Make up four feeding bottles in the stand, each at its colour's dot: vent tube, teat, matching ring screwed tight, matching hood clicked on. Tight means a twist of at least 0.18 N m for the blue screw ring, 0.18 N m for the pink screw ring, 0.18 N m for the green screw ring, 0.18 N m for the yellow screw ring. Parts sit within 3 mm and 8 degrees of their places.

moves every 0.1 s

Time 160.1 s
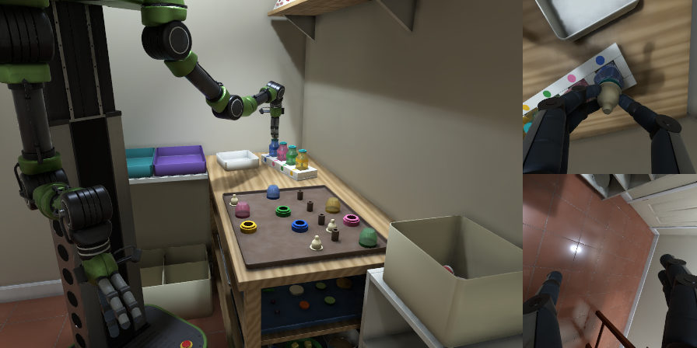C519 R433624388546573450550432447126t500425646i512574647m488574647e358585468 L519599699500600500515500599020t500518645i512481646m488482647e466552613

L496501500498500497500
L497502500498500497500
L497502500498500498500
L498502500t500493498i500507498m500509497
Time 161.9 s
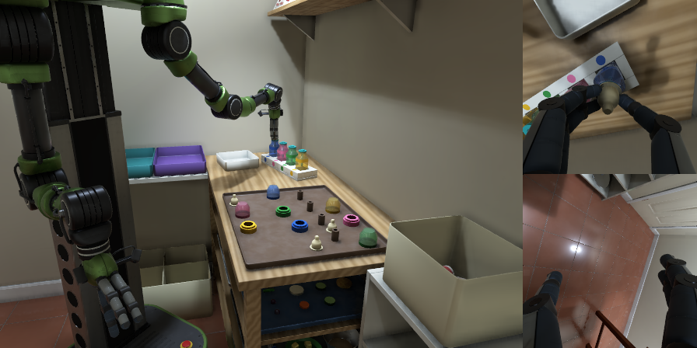C519 R433624388546573450550432447126t500425646i512574647m488574647e358585468 L519602700503600497515503599020t500519645i512481646m488482647e465552613

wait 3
L498499499t500494498i500505498m500506498
Lt500498499i500502499m500502499
Lt500501500i500499500m500499500
Lt500502500i500498500m500498500
Lt500503500i500497500m500497500
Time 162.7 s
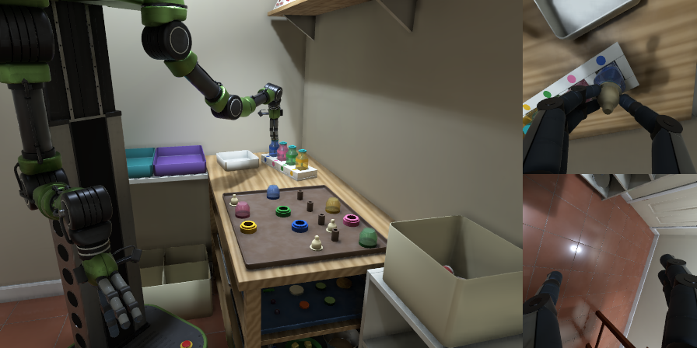C519 R433624388546573450550432447126t500425646i512574647m488574647e358585468 L519601700503600497515503599024t500521645i512480646m488480647e465552613

Lt500504500i500496500m500496500
Lt500509500i500491500m500490500
Li500493500m500492500
hold
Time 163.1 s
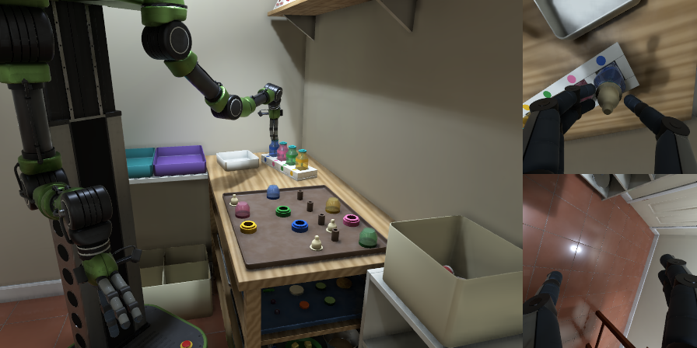C519 R433624388546573450550432447126t500425646i512574647m488574647e358585468 L519602700503600497515503599040t500529645i512472646m488472647e465552613

hold
L499498499
L499490500
L499480499
L498467495
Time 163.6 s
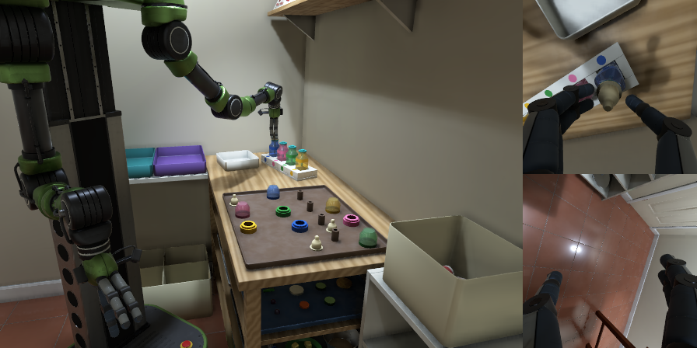C519 R433624388546573450550432447126t500425646i512574647m488574647e358585468 L519599700503600497515503599042t500530645i512471646m488471647e465552613

L495459488500498500500
L488467473500496500500
L481482457500495501500
L476497445500494501500
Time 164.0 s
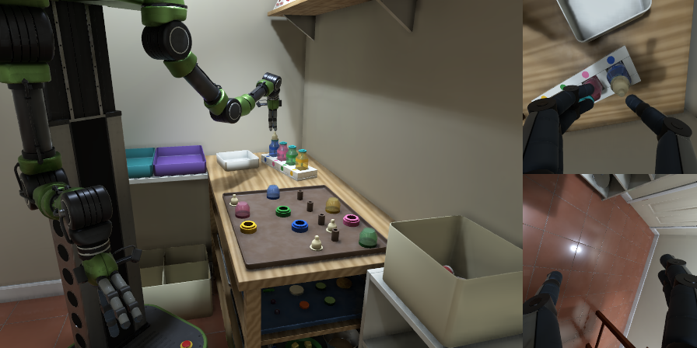C519 R433624388546573450550432447126t500425646i512574647m488574647e358585468 L516589693503600497511502599042t500530645i512471646m488471647e464557609

L475504439500493501500
L476507437499493501500
L477509438499493501500
L479510437499494501500
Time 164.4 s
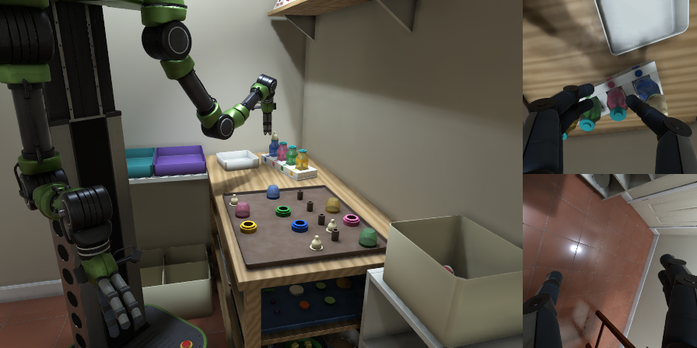C519 R433624388546573450550432446126t500425646i512574647m488574647e358585468 L508590673503600498504502600042t500530645i512471646m488471647e457570595

L479512437499494501500
L480513437499495501500
L481513438500495501500
L482515439500496501500
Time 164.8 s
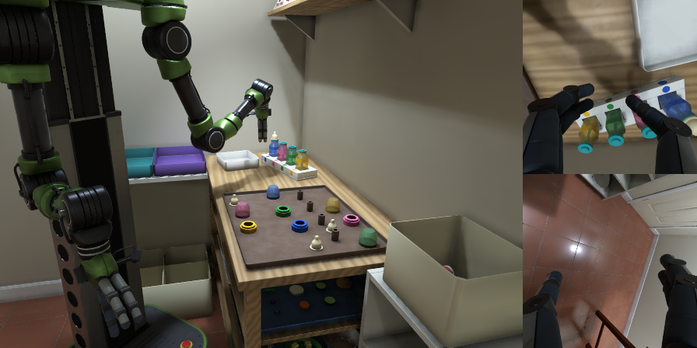C519 R433624388546573450550432447126t500425646i512574647m488574647e358585468 L502594655502600498498502600042t500530645i512471646m488471647e448579580

L483516439500497501500
L483517440
L482517441499498501500
L481517440
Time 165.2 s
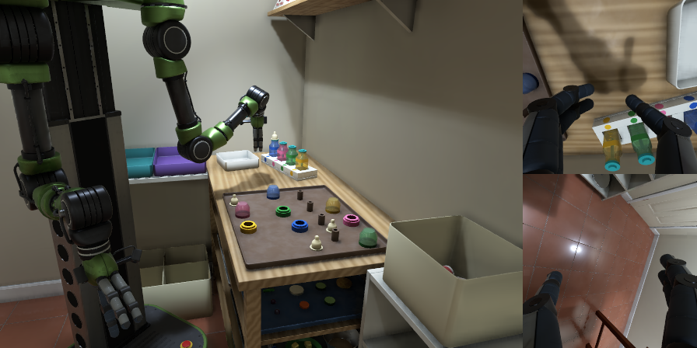C519 R433624388546573450550432447126t500425646i512574647m488574647e358585468 L496600632502600499494501600042t500530645i512471646m488471647e438584566

L481515439
L481515440500500500500
L481515441500501500500
L481516440500502500500
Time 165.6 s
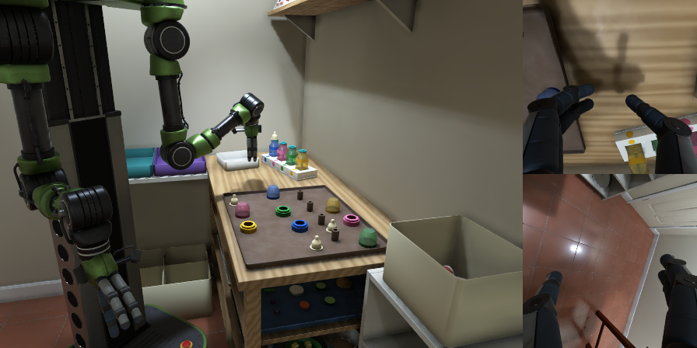C519 R433624388546573450550432446126t500425646i512574647m488574647e358585468 L490605612501600499494501600042t500530645i512471646m488471647e424586554

L482515439500504500500
L482513438500506501500
L482511438499507501500
L482510439499509500500
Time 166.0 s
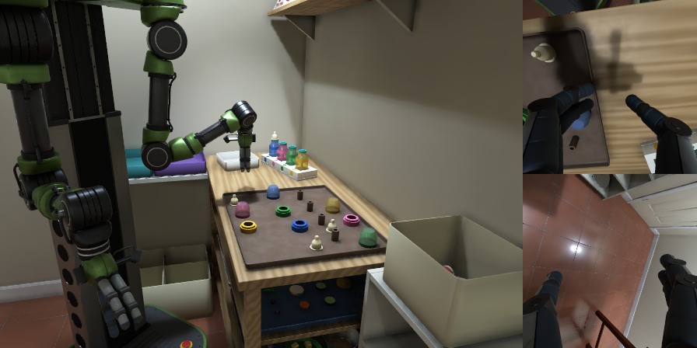C519 R433624388546573450550432446126t500425646i512574647m488574647e358585468 L484610591501600500500500600042t500530645i512471646m488471647e407584549

L483509441499510500500
L487507455499509500500
L492503474
hold
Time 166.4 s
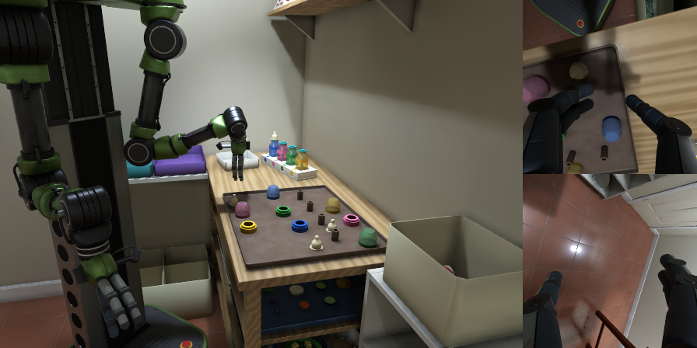C519 R433624388546573450550432446126t500425646i512574647m488574647e358585468 L479612575501600500509500600042t500530645i512471646m488471647e395581553

hold
hold
hold
hold
hold
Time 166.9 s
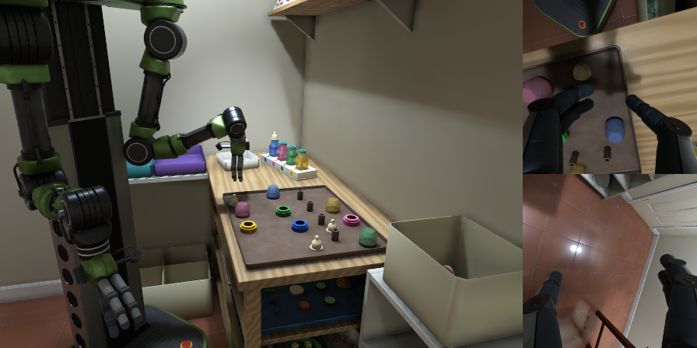C519 R433624388546573450550432446126t500425646i512574647m488574647e358585468 L479613574500600499510501600042t500530645i512471646m488471647e395581553

L500501502
hold
hold
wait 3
R499498500
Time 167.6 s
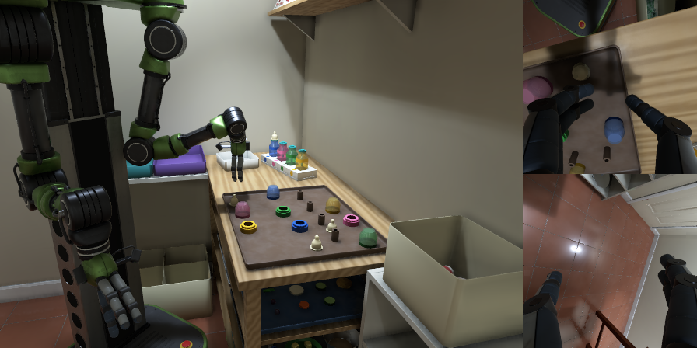C519 R433624388546573450550432446126t500425646i512574647m488574647e358585468 L479613575500600499510501600042t500530645i512471646m488471647e395581553

hold
hold
hold
R500499501
R500496501e500496500 L499497500e499495500
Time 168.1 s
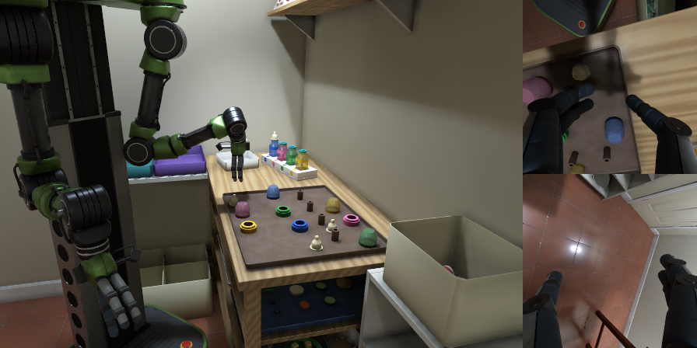C519 R433624388546573450550432446126t500425646i512574647m488574647e358585468 L479613575500600499510501600042t500530645i512471646m488471647e395581553

R500490501e500489500 L499491500e499489500
R499482500e500481500 L500482500e500481500
R499474500e500476500 L500474501e501476500
R499467500e501473499 L500467501e502474500
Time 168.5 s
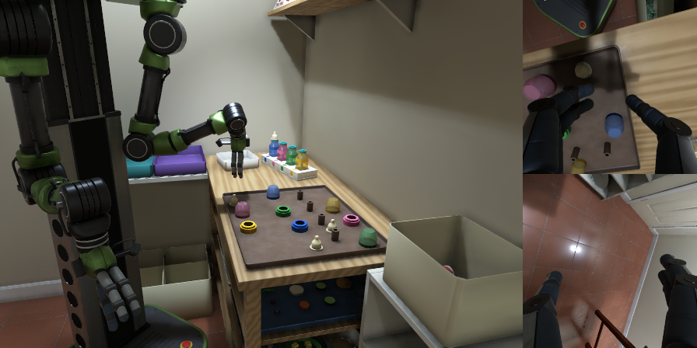C519 R433619388546573450550432446126t500425646i512574647m488574647e358580468 L480608575500600499510501600042t500530645i512471646m488471647e395576553

R499467501e501473499 L499467501e502473500
R499470501e500473500 L499470500e500473500
R499473501e500473500 L499472500e500473500
R500473500e500473500 L499473500e500473500
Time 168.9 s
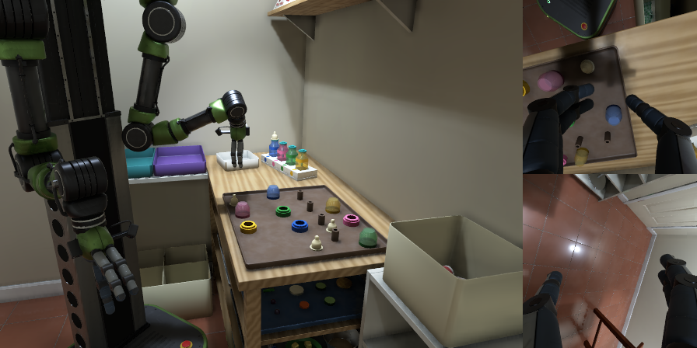C519 R433608388546573450550432446126t500425646i512574647m488574647e358571468 L479597575500600499510501600042t500530645i512471646m488471647e395567553

R500475500e500473500 L499475501e499473500
R500480500e499473501 L499480501e498473500
hold
R499495501
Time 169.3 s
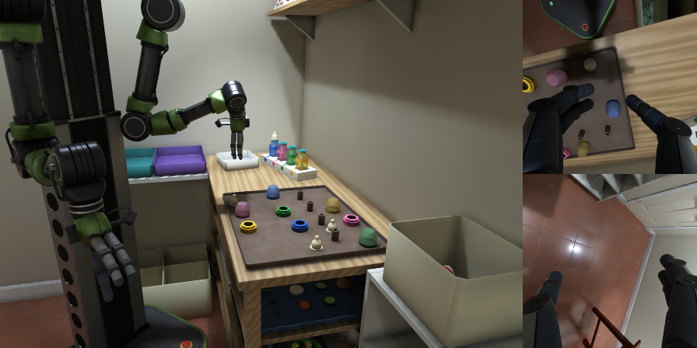C519 R433602388546573450550432446126t500425646i512574647m488574647e358563468 L479590575500600499510501600042t500530645i512471646m488471647e395559553

hold
L500499500
hold
hold
L500500500
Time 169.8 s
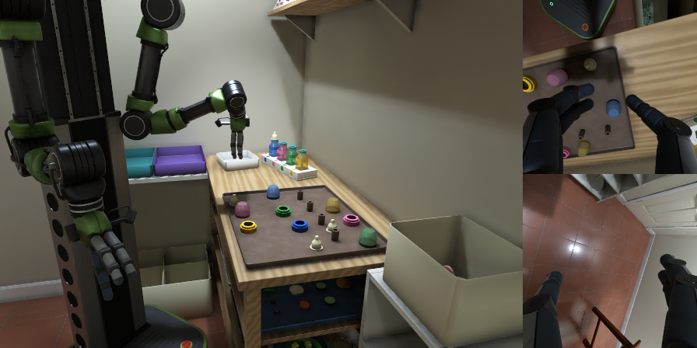C519 R433601388546573450550432446126t500425646i512574647m488574647e358562468 L480590575500600499510501600042t500530645i512471646m488471647e395558553

L500505499500499500500
L501512496500497500500
L503521492500495500500
L504529489500492500500
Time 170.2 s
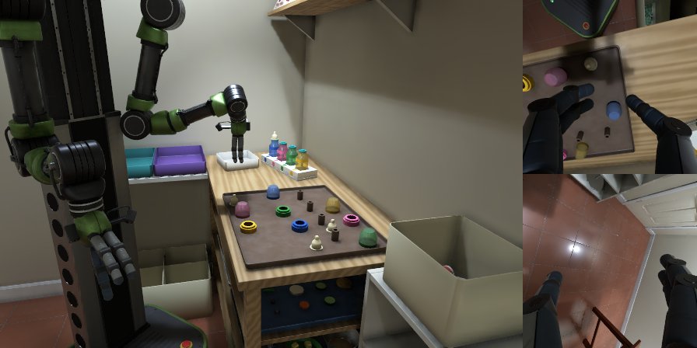C519 R433601388546573450550432446126t500425646i512574647m488574647e358562468 L480595573500600500506500600042t500530645i512471646m488471647e395558553

L504535486500491500500
L503538484500489500500
L498536482500487500500
L493534481500485500500
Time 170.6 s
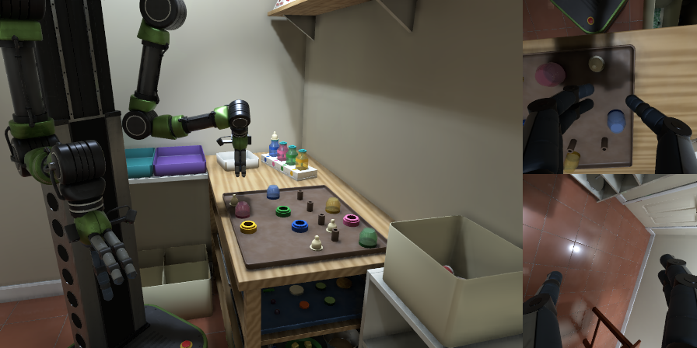C519 R433601388546573450550432446126t500425646i512574647m488574647e358562468 L481606568500600500495500600042t500530645i512471646m488471647e396559556

L489531481500483500500
L487530481500482500500
L487529484500484500500
L490528488500488500500
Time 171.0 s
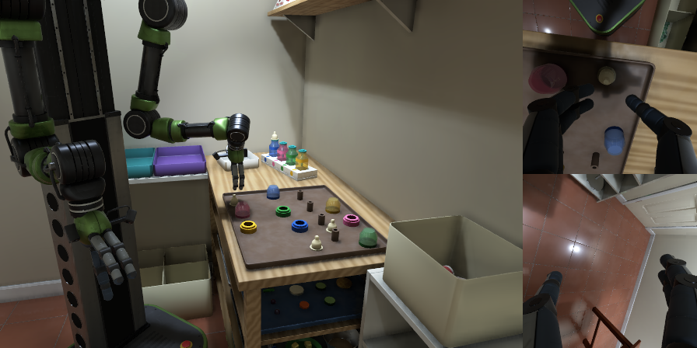C519 R433601388546573450550432446126t500425646i512574647m488574647e358562468 L477618561500600500474500597042t500530645i512471646m488471647e397559559

L493523492500492500500
L495518495499495500500
L497511497
hold
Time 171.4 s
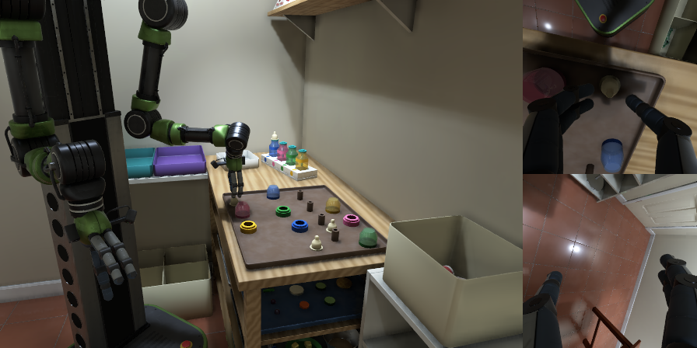C519 R433601388546573450550432446126t500425646i512574647m488574647e358562468 L476623559500600500468500595042t500530645i512471646m488471647e397559560

hold
hold
hold
L499503501
L499506501
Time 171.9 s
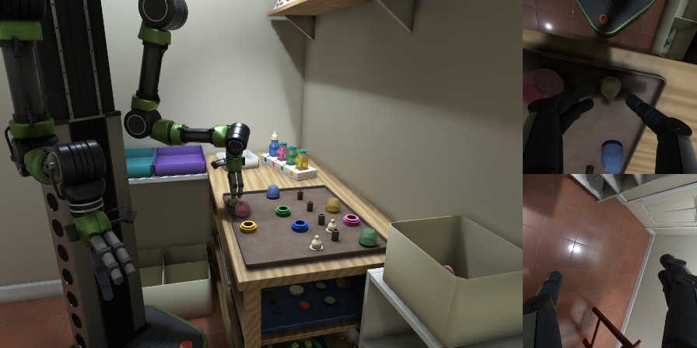C519 R433601388546573450550432446126t500425646i512574647m488574647e358562468 L476624559500600500468500595042t500530645i512471646m488471647e397559560

L499511502
L499514502
L499516502500500500500
L498515501
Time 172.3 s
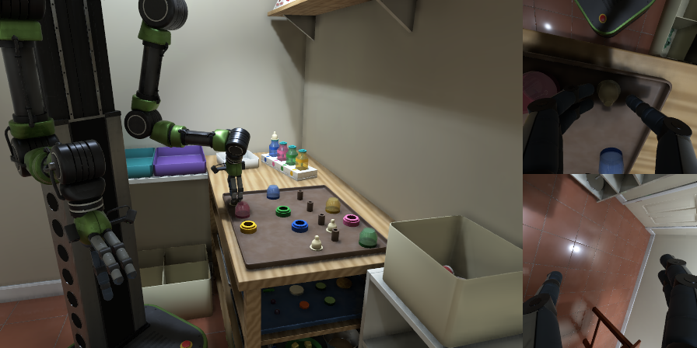C519 R433601388546573450550432446126t500425646i512574647m488574647e358562468 L475629560500600500468500595042t500530645i512471646m488471647e397559560

L499512501
L499509501
L499505501
L499503500
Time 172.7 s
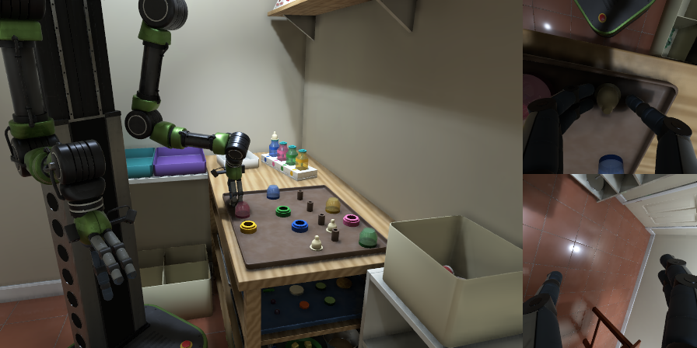C519 R433601388546573450550432446126t500425646i512574647m488574647e358562468 L475632560500600500468500595042t500530645i512471646m488471647e398559559

hold
hold
hold
Lt500496501i500503501m500505500
Li500504501
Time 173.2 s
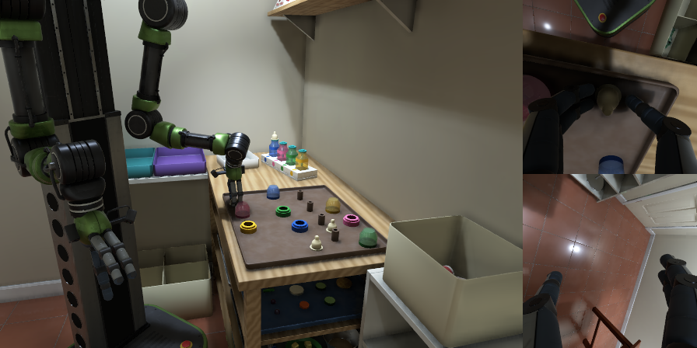C519 R433601388546573450550432446126t500425646i512574647m488574647e358562468 L475632560500600500468500595039t500529646i512472647m488473647e398559559

Lt500495500m500505500
Lt500494500i500505500m500505500
Lt500494500i500506500m500505500
Lt500494500i500506500m500505500
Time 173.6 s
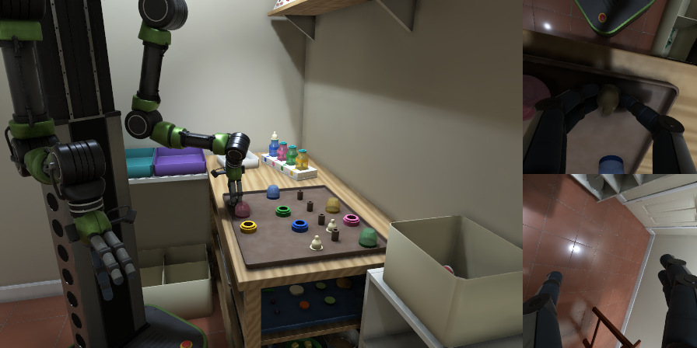C519 R433601388546573450550432446126t500425646i512574647m488574647e358562468 L475632560500600500468500595027t500522646i512478647m488478647e398559559

Lt500494500i500506500m500505500
Lt500494500i500506500m500505500
Lt500498499i500502499m500501499
Lt500496498i500504498m500503498
Lt500492496i500506497m500506497
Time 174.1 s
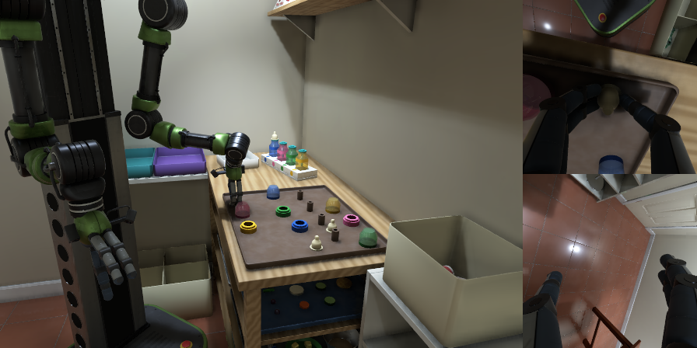C519 R433601388546573450550432446126t500425646i512574647m488574647e358562468 L475632560500600500468500595023t500520646i512480647m488480647e398559559

Lt500490496i500508497m500508498
Lt500491497
hold
hold
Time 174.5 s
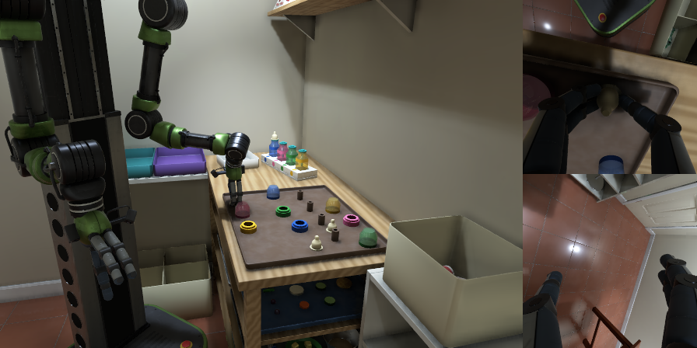C519 R433601388546573450550432446126t500425646i512574647m488574647e358562468 L475632560500600500468500595021t500518645i512480647m488480647e398559559

L499490501i500509497
L500480502
L507467506
L515461512
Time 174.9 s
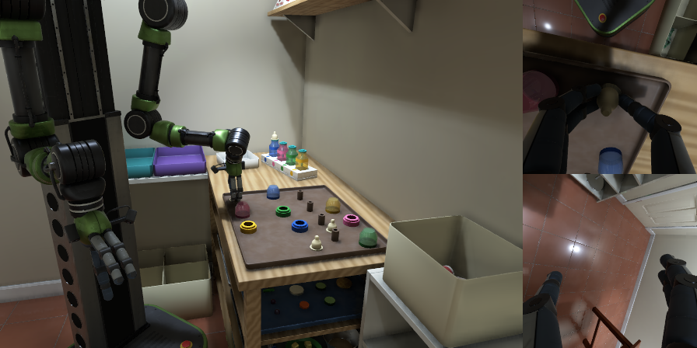C519 R433601388546573450550432446126t500425646i512574647m488574647e358562468 L476627561500600500468500595021t500518645i512480647m488480647e397559559

L527461520500502500500
L535466527500503501500
L540471534501504501500
L541474539501504500500
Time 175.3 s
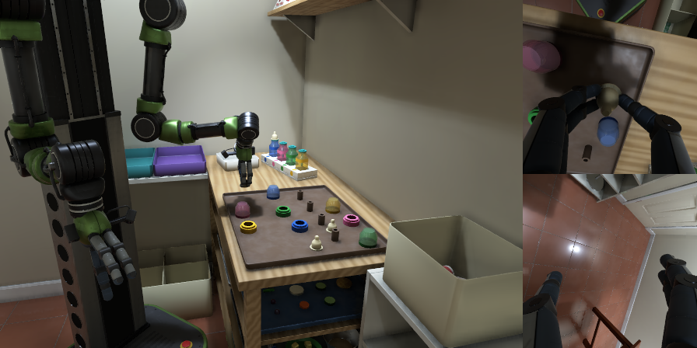C519 R433601388546573450550432446126t500425646i512574647m488574647e358562468 L486615568500600499471500596021t500518645i512480647m488480647e406561555

L538477545501503500500
L533479550501503500500
L527481554
L523482557501502499500
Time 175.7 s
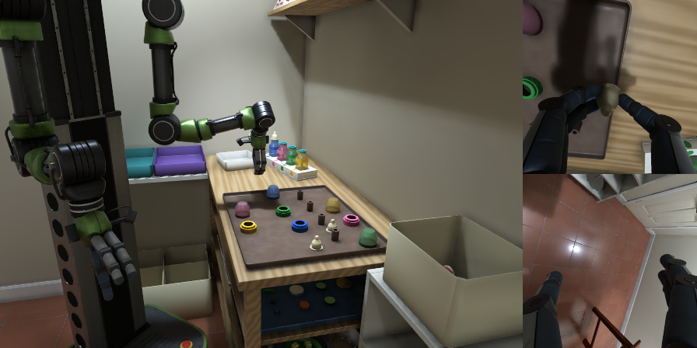C519 R433601388546573450550432446126t500425646i512574647m488574647e358562468 L497609581499600500474500597021t500518645i512480647m488480647e419563553

L521484558501502499500
L519485559501503499500
L518486559501504500500
L518487559501505500500
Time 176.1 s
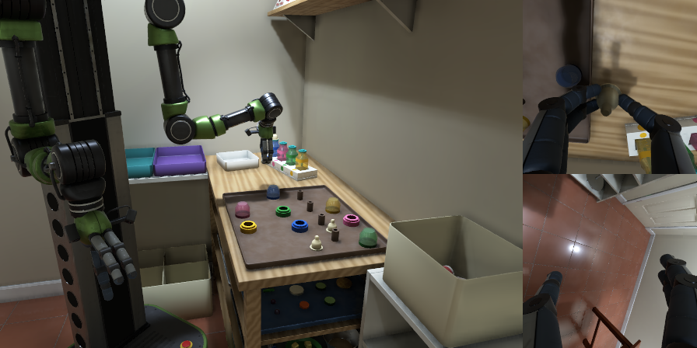C519 R433601388546573450550432446126t500425646i512574647m488574647e358562468 L506603603500600500477500597021t500518645i512480647m488480647e430563557

L517487558501506500500
L517486558501507499500
L517486560501507499500
L517487561501508499500
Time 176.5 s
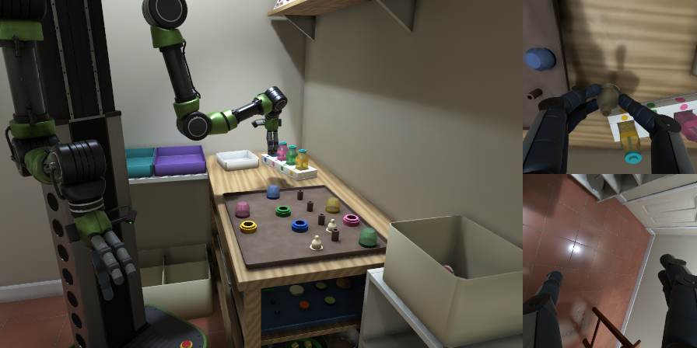C519 R433601388546573450550432446126t500425646i512574647m488574647e358562468 L511599620499600500484500599021t500518645i512480647m488480647e441561564

L516488561500509500500
L515489560500509500500
L515491558501510500500
L515493557501510499500
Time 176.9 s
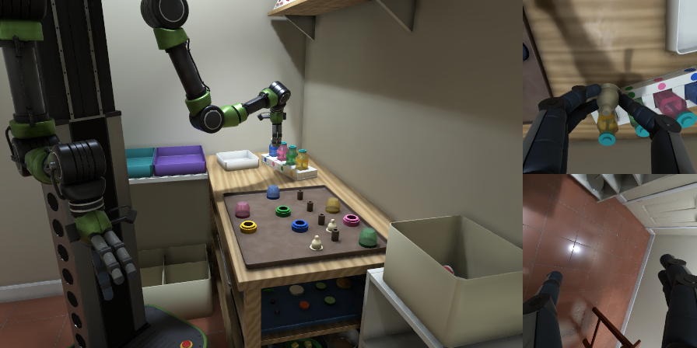C519 R433601388546573450550432447126t500425646i512574647m488574647e358562468 L518595643499600499495501600021t500518645i512480647m488480647e452556575

L515495558501511499500
L515496561501511499500t500493498m500509497
L515497562501511499500
L515497561501511499500
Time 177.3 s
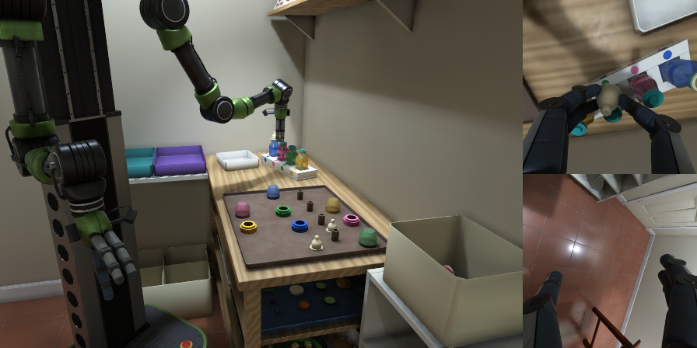C519 R433601388546573450550432447126t500425646i512574647m488574647e358562468 L524594663499600500508500600021t500519645i512480647m488480647e460549587

L513499554501511499500
L511503545501509499500
L507510530501506499500
L504514516
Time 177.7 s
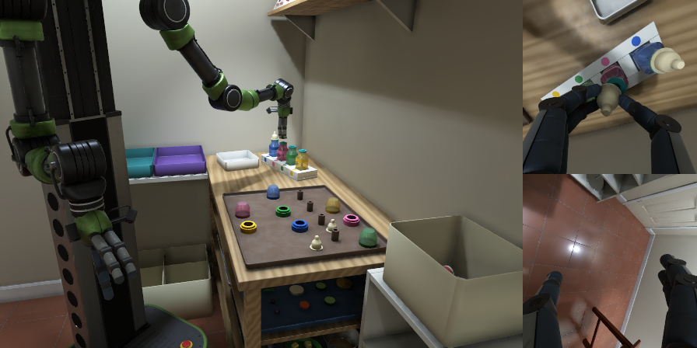C519 R433601388546573450550432447126t500425646i512574647m488574647e358562468 L528596679499600500518500598021t500519645i512481647m488480647e466540599

L501512505500502500500
L500506501
hold
hold
